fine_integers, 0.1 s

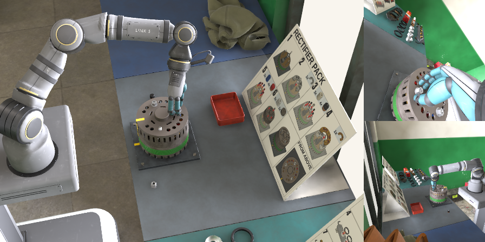R 495 7 132, 0 0 -100, -52 -85 0, 23, tips 13 21 105, 20 57 105, 5 57 106. Base. Camera 315 -1001 1279, 12 64 -76, 98 -21 -2
49504,741,13170,30223,-8471,63,2263,1283,2148,10511,2047,5682,10544,516,5660,10564,0,0,0

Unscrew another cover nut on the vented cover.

49563,856,13035,30224,-8469,63,2085,1277,2407,10510,2048,5529,10545,517,5457,10565,0,-2,0
